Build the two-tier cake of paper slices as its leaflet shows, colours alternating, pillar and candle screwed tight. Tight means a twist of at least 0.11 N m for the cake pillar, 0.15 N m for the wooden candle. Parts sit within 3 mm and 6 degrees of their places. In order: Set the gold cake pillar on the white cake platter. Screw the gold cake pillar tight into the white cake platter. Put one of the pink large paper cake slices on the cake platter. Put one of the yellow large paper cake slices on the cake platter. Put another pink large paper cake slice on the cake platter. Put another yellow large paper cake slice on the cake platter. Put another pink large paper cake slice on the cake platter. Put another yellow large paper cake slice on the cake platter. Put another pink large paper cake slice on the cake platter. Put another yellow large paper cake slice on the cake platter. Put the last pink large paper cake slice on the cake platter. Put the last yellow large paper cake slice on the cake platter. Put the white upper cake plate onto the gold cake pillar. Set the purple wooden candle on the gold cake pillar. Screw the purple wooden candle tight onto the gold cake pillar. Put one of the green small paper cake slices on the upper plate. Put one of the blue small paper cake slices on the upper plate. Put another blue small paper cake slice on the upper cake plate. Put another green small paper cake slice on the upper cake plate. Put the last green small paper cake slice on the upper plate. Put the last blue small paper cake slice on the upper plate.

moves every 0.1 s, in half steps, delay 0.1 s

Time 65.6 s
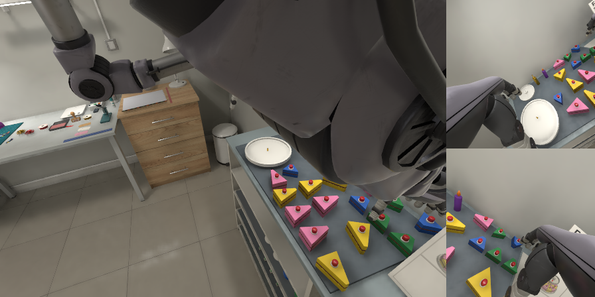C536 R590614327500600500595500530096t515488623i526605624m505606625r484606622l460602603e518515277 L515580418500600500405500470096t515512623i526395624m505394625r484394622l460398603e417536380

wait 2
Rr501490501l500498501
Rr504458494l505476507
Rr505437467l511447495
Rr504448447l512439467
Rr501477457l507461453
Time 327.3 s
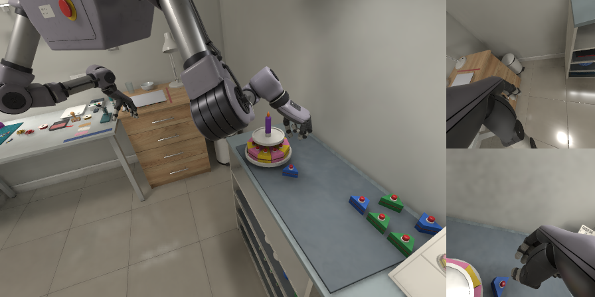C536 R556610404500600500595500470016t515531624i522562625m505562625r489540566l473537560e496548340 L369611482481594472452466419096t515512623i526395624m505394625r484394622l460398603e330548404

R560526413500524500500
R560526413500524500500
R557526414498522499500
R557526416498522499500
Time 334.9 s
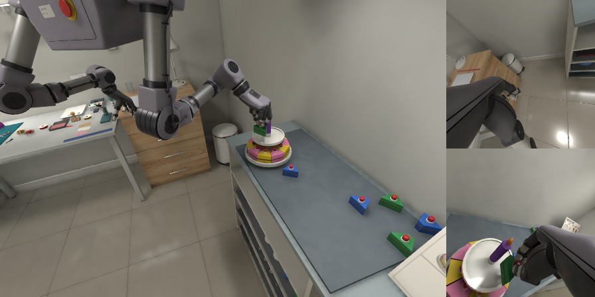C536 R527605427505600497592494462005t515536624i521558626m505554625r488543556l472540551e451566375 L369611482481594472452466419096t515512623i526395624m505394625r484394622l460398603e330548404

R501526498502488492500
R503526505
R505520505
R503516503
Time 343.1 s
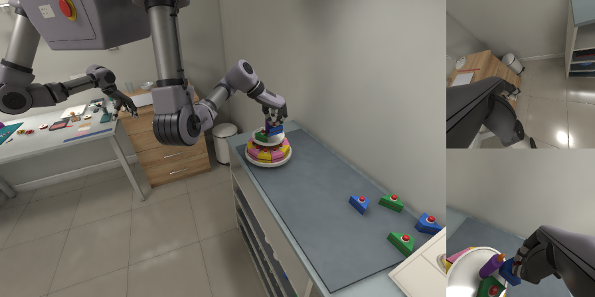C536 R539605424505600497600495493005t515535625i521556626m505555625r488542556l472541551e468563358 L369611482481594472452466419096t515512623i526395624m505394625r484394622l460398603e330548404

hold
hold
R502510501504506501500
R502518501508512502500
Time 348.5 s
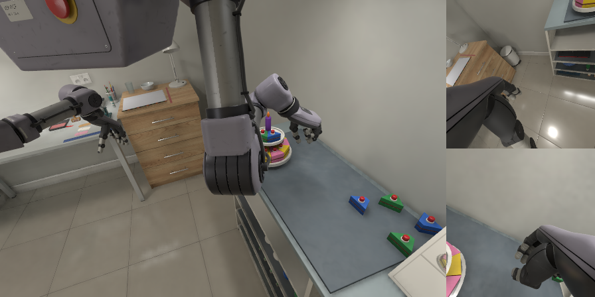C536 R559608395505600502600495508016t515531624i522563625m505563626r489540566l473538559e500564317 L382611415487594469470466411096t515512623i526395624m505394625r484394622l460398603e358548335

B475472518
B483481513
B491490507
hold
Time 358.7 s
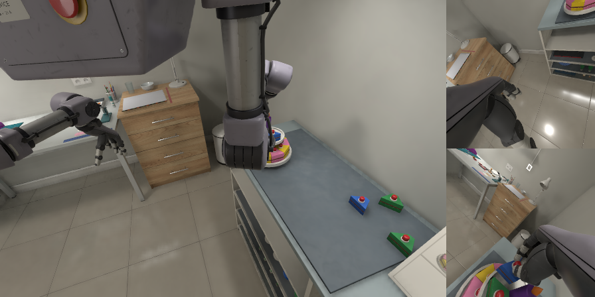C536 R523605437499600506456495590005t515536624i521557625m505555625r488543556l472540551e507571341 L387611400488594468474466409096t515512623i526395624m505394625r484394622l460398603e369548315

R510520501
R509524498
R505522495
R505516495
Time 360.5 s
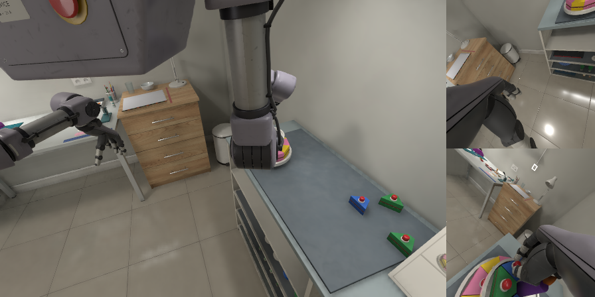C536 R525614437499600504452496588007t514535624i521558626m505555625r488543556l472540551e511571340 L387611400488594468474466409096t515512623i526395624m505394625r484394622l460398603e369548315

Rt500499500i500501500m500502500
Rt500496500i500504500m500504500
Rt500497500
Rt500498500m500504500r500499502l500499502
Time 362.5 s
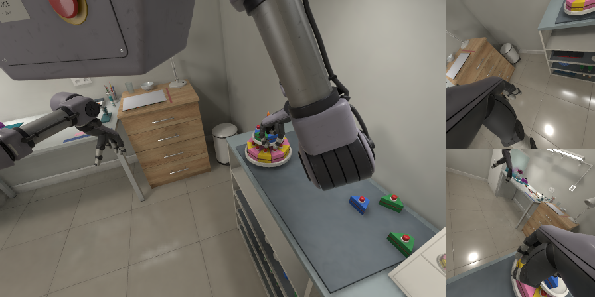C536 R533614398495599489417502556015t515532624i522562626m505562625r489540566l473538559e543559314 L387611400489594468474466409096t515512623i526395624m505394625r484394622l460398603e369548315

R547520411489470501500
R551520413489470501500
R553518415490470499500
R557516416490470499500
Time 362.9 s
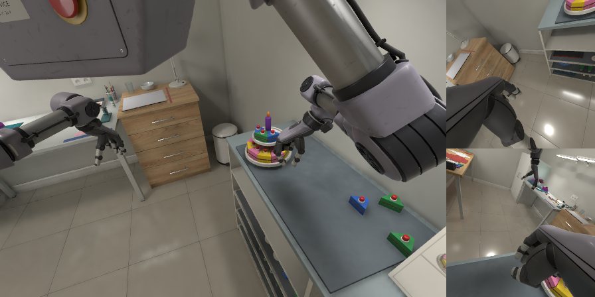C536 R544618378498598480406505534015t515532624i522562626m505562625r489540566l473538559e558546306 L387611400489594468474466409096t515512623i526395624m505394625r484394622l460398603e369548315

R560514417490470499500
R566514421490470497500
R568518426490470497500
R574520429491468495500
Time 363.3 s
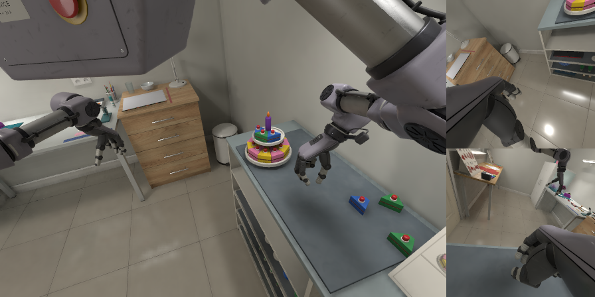C536 R558622359504596474401508512015t515532624i522562626m505562625r489540566l473538559e567536303 L387611400489594468474466409096t515512623i526395624m505394625r484394622l460398603e369548315

R579516433491468495500
R580514437491470495500
R583516440490468493500
R580516443491470493500
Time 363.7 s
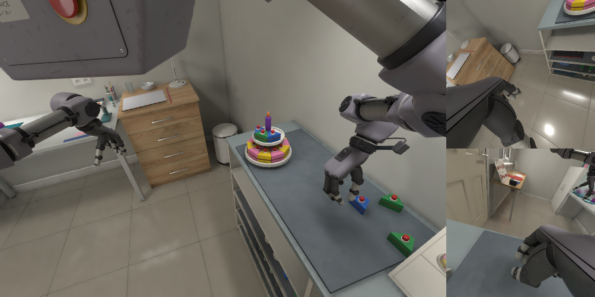C536 R575625344514594470401510487015t515532624i522562626m505562625r489540566l473538559e570533303 L387611400488594468474466409096t515512623i526395624m505394625r484394622l460398603e369548315

R580516443491470493500
R577512447492470492500
R567512452494474492500
R552510461495480495500
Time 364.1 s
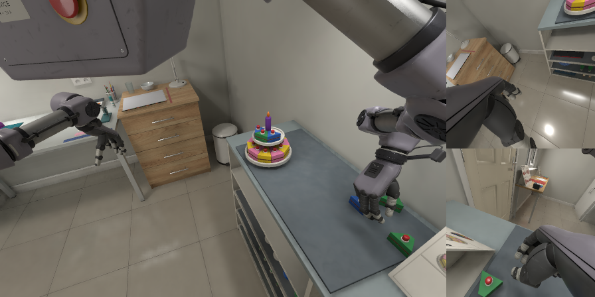C536 R593628331525592469407513465015t515532624i522562626m505562625r489540566l473538559e569535304 L387611400488594468474466409096t515512623i526395624m505394625r484394622l460398603e369548315

R542510470497484495500
R526512482497488495500
R512510493
R504510499501498498500
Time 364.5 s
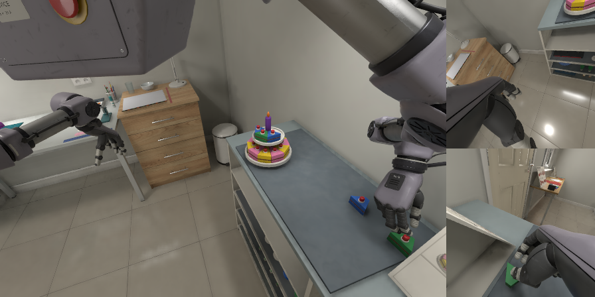C536 R603631325531590470413514453015t515532624i522562626m505562625r489540566l473538559e568537305 L387611400488594468474466409096t515512623i526395624m505394625r484394622l460398603e369548315

R502508501501498498500
R500506500
hold
hold
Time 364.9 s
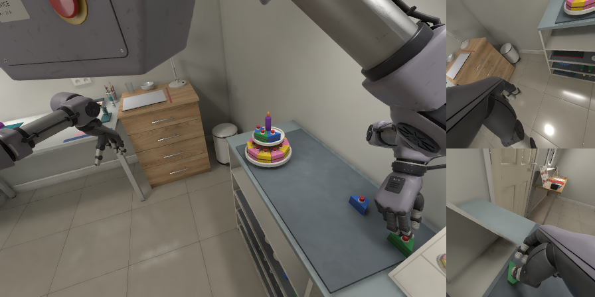C536 R604632324532590470414515452015t515532624i522562626m505562625r489540566l473538559e567539306 L387611400488594468474466409096t515512623i526395624m505394625r484394622l460398603e369548315

hold
R500516500
R500528500
R498530501
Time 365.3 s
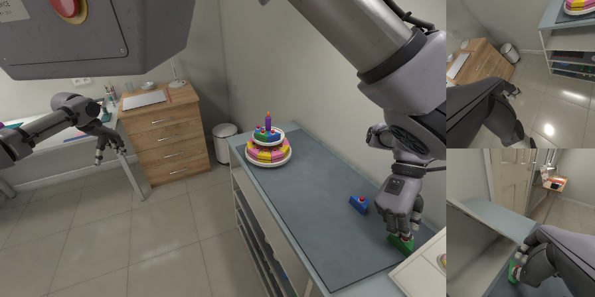C536 R604635324532590470414515452015t515532624i522562626m505562625r489540566l473538559e565540307 L387611400488594468474466409096t515512623i526395624m505394625r484394622l460398603e369548315

R500524500
R500516500
R500508500
hold
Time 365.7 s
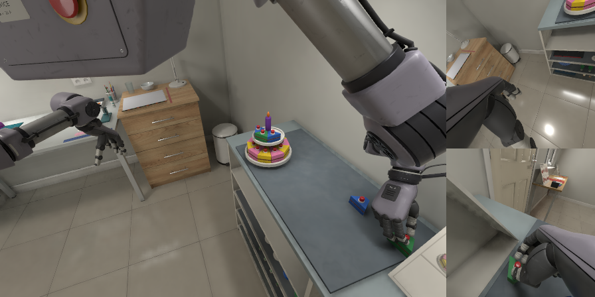C536 R604639324532590470413515452015t515532624i522562626m505562625r489540566l473538559e562545310 L387611400488594468474466409096t515512623i526395624m505394625r484394622l460398603e369548315

hold
R501500498
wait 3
Rt500503500i500495500m500497500
Rt500505500i499494500m500495500
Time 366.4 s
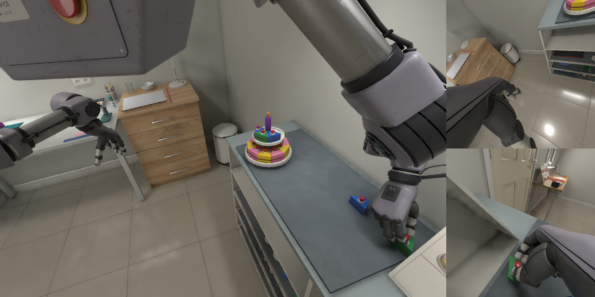C536 R604639324532590470414515452015t515532624i522562626m505562625r489540566l473538559e562546310 L387611400488594468474466409096t515512623i526395624m505394625r484394622l460398603e369548315

Ri499493499m500498500
Rt500499500i499493500m500500499
Ri499494499
Rt500506498i500498499m500496499
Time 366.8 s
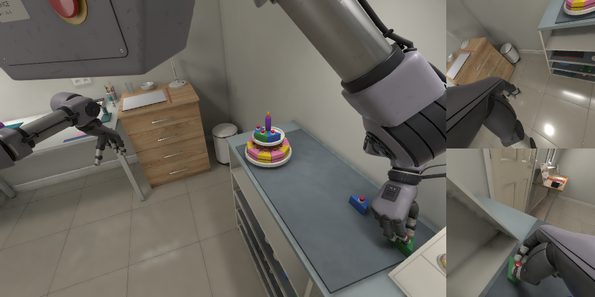C536 R604639324532590470414515452011t515533625i521556626m505561626r489540566l473538559e562546310 L387611400488594468474466409096t515512623i526395624m505394625r484394622l460398603e369548315

Rt501513497i500498498m500495499r500500497l500500498
Rt501510498i500500499m500497500
Ri500498499m500496499r500500497l500500497
R500492500t501508497i500495498m500494497r500500497
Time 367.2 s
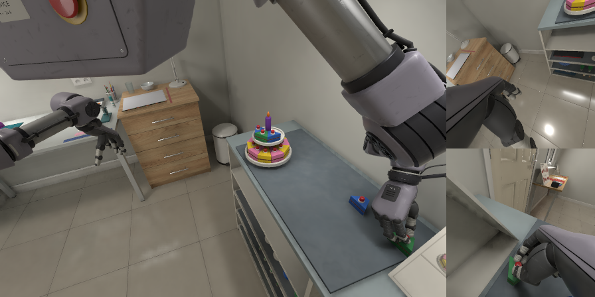C536 R604639324532590470414515452009t515535624i521556626m505561626r489540564l473538558e562546310 L387611400488594468474466409096t515512623i526395624m505394625r484394622l460398603e369548315

R502476501t501509497m500493497l500500498
R502466509501500498500t501507498m500497499r500500497l500500498
R501468525503500497500i500494498r500501497l500500498
R498476553505502495500m500499500l500501498
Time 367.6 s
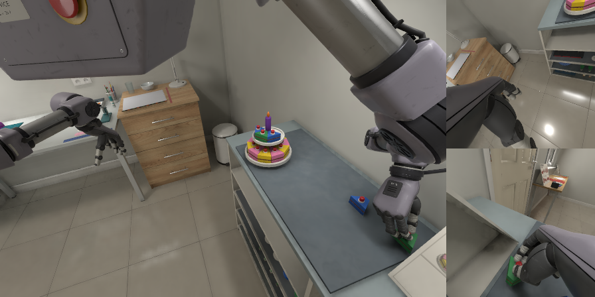C536 R604635325533590471414516452006t515536624i521556625m505558624r489540560l473538555e564542308 L387611400488594468474466409096t515512623i526395624m505394625r484394622l460398603e369548315

R496480582508504492500r500501498l500501498
R495482600511506489500
R494482602513508489500m500498499r500501498l500501498
R490478603513510489500
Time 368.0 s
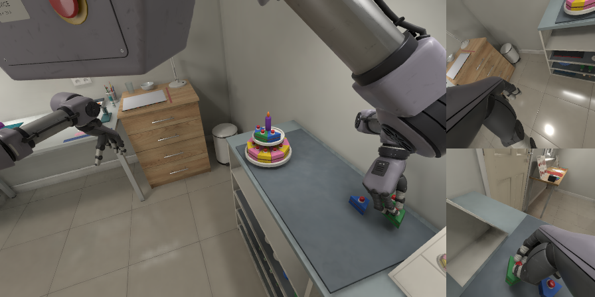C536 R603630342538589475414524455006t515536624i521556625m505558625r488542558l473539553e565543311 L387611400488594468474466409096t515512623i526395624m505394625r484394622l460398603e369548315

R488476604516512488500
R482476603517514490500
R477476597519516493500
R471476596520520495500
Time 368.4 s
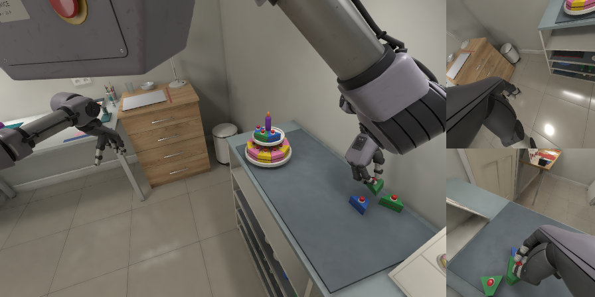C536 R600625365543588482413536467006t515536624i521556625m505558625r488542556l472540551e564548320 L387611400488594468474466409096t515512623i526395624m505394625r484394622l460398603e369548315

R468476593521522498500
R460478591521522500500
R452480590522524502500
R446484589523526506500
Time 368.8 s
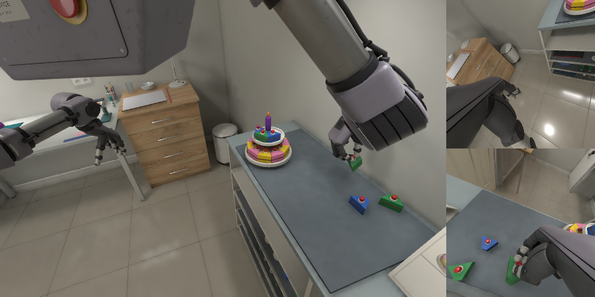C536 R593620386543590489410542488006t515536624i521556625m505558625r488542556l472540551e561551327 L387611400488594468474466409096t515512623i526395624m505394625r484394622l460398603e369548315

R444484588522528510500
R441484585521530514500
R436486580520530518500
R435486577519528520500
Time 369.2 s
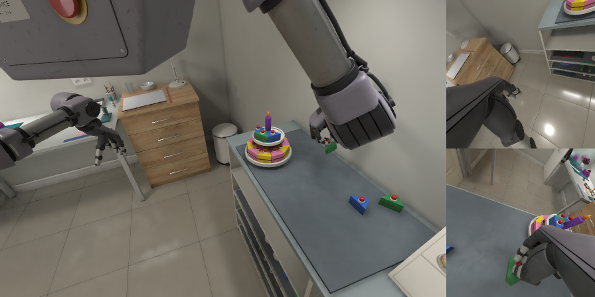C536 R580616405535594495407535514006t515536624i521556625m505558625r488542556l472540551e557556334 L387611400488594468474466409096t515512623i526395624m505394625r484394622l460398603e369548315

R433484577519528522500t501509498i499493498
R432480574516530525500t501507498i500494498
R432474574511532526500t502508498
R432466572507532527500t502509497i499493497m500497499r500501500l500501499
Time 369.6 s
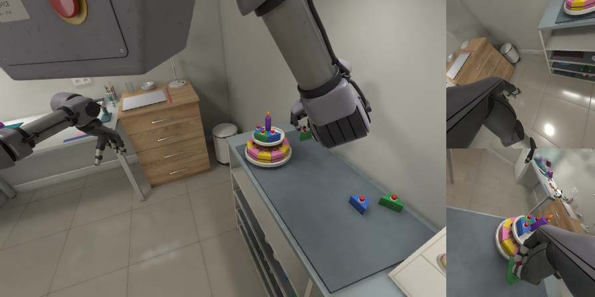C536 R565613423518598501409516538006t515536624i521556626m505558625r488542556l472540551e551559341 L387611400488594468474466409096t515512623i526395624m505394625r484394622l460398603e369548315

R431460570505532528500t502508498i499494498m500498500
R432460564498536531500t501509497i499493497m500498499
R431460562489540532500t501508498i499494498
R440466550479540530500t501509497i499493497
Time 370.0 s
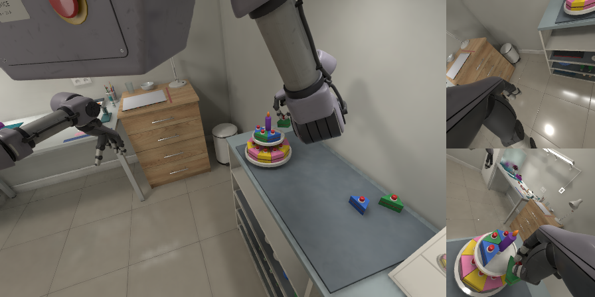C536 R549604438497600501421497561006t515536624i521556625m505558625r488543556l472540551e545562349 L387611400488594468474466409096t515512623i526395624m505394625r484394622l460398603e369548315

R452478532468538524500t502510497m500497499
R462488518464534519500i499492497
R470496512465530515500t501506498i500494498m500499499
R477508508473524509500
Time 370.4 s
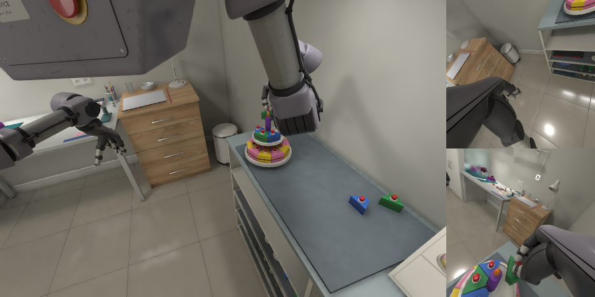C536 R536599445477596484442500582005t515536624i521556625m505558625r488543556l472540550e537563360 L387611400488594468474466409096t515512623i526395624m505394625r484394622l460398603e369548315

R484524506484514504500
R491530502491506502500l500500501
R498524499
R500514500500502500500
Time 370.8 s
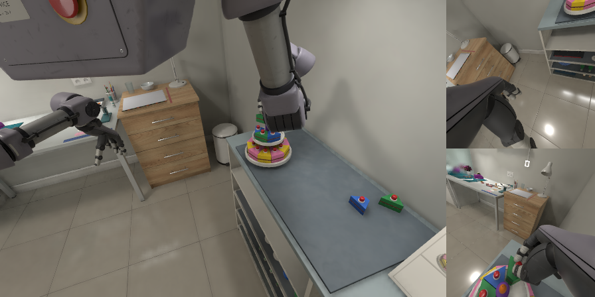C536 R532603446469591473452510587006t515536624i521556625m505558624r488543556l472541551e532564364 L387611400488594468474466409096t515512623i526395624m505394625r484394622l460398603e369548315

R501510498
R501506498
hold
hold
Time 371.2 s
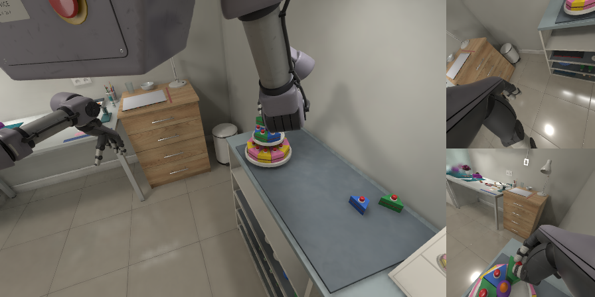C536 R532605446469591473453510588006t515536624i521556625m505558624r488543556l472541551e532564364 L387611400488594468474466409096t515512623i526395624m505394625r484394622l460398603e369548315

hold
R501508498509492498500
R501518496516488496500
R502524494511492497500
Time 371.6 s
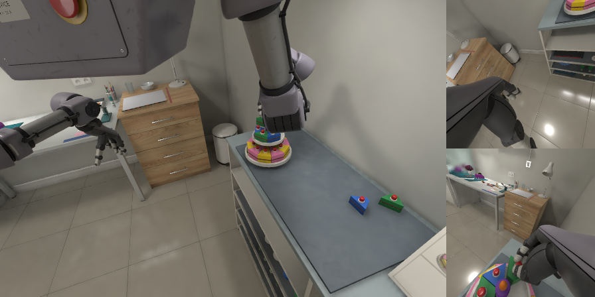C536 R533607446471593476450507586006t515536624i521556625m505558624r488543556l472541551e532564363 L387611400488594468474466409096t515512623i526395624m505394625r484394622l460398603e369548315

R502524494
R502520494
R500516494
R497514495
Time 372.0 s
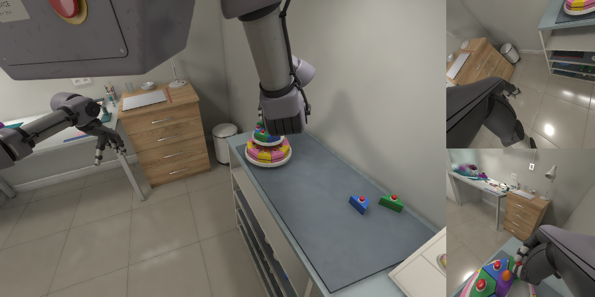C536 R533611444472594478448504585006t515536624i521556625m505558624r488543556l472541551e532565361 L387611400488594468474466409096t515512623i526395624m505394625r484394622l460398603e369548315

R496512499
R498508499
R498506499
hold
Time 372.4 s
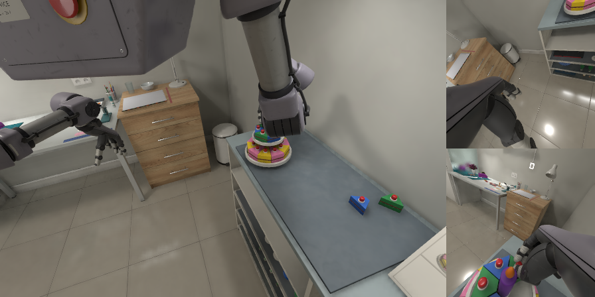C536 R532614444472594478448504585006t515536624i521556625m505558624r488543556l472541551e531565360 L387611400488594468474466409096t515512623i526395624m505394625r484394622l460398603e369548315

R500502500
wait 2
Rt502506498i500495498m500499500
Rt501502499i500498499m500499500
Rt500499500i500501500m500501500
hold
Rt500499500i500501500m500502500
Ri500501500m500502500
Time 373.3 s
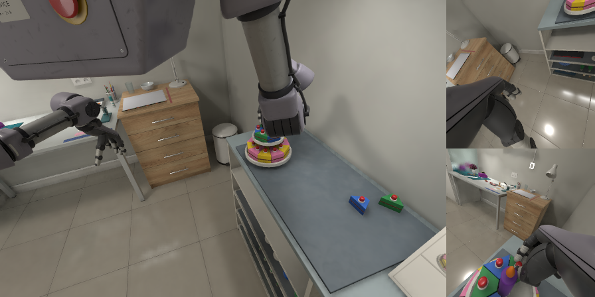C536 R532614444472594478448504585008t515534624i521557625m505558624r488543556l472541551e531565360 L387611400488594468474466409096t515512623i526395624m505394625r484394622l460398603e369548315

Rt500498500i500503500m500503500
Rt500498500m500502500
R500498500i500503500r500499501l500499501
R500484500i500503500m500500501r500498504l500499503
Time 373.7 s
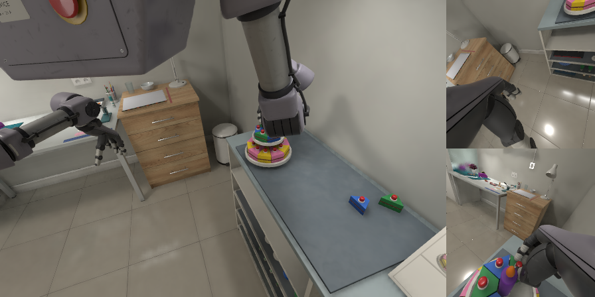C536 R532614444472594478448504585012t515532624i521559625m505561624r488543556l472541551e531565360 L387611400488594468474466409096t515512623i526395624m505394625r484394622l460398603e369548315

R507470498500502500500l500499503
R524474488501514498500m500499500
R546488477503530497500
R568504465504546495500m500501500r500500502l500499502
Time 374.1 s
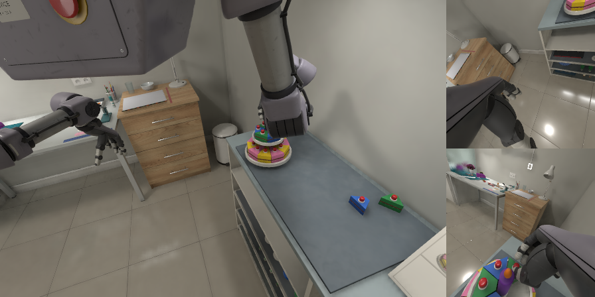C536 R535610443472594480452504588014t515532624i522562625m505561625r488541560l472539554e533565358 L387611400488594468474466409096t515512623i526395624m505394625r484394622l460398603e369548315

R581514456504558495500r500499504l500499503
R586518453502562492500r500499504l500499504
R586516453502562492500r500499504l500499503
R584516453502564492500
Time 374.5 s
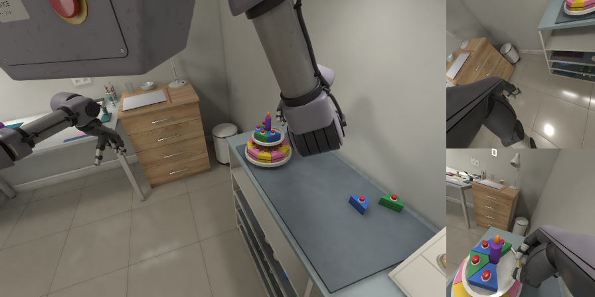C536 R551612435471595493490504599015t515532624i522562625m505562625r489540563l473538557e543564338 L387611400489594468474466409096t515512623i526395624m505394625r484394622l460398603e369548315

R583518448500564492500
R577518447498562491500
R578516445498564491500
R578516443496564491500
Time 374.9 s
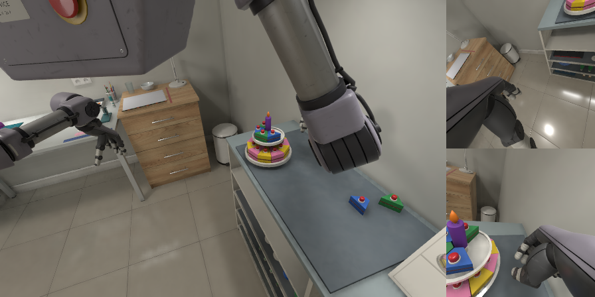C536 R570615425476597506538503593015t515532624i522562625m505562625r489540566l473538559e547559322 L387611400489594468474466409096t515512623i526395624m505394625r484394622l460398603e369548315

R579518439494564490500
R574518435494564490500
R571520431494566492500
R565520429493564494500
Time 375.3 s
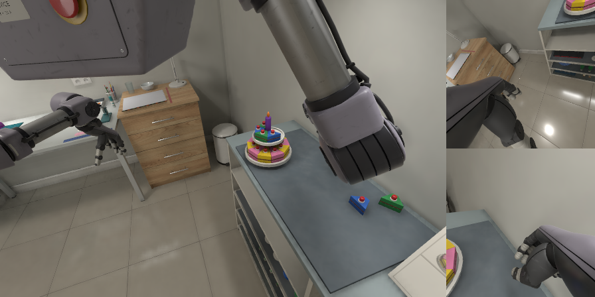C536 R587618412486598512576503565015t515532624i522562625m505562625r489540566l473538559e548556313 L387611400489594468474466409096t515512623i526395624m505394625r484394622l460398603e369548315

R563522424493566494500
R556522418491566495500
R549522412491564495500
R547518407490564497500
